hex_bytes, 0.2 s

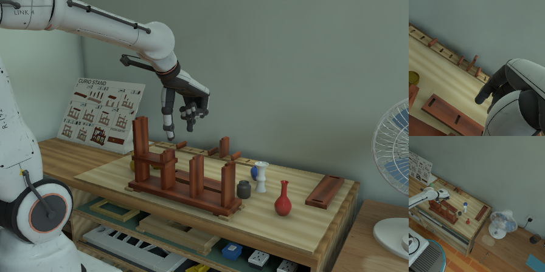R -68 276 1028, -1 100 5, 56 -3 83, 44, tips 22 21 177, 21 111 178, 9 62 105, -14 57 94, -30 55 85. Base. Camera 475, 0 28 96, 100 0 0

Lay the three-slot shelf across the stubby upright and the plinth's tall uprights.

7B69857FE81F84E82FAC480080080080080F800800800800800800800800800800800800800
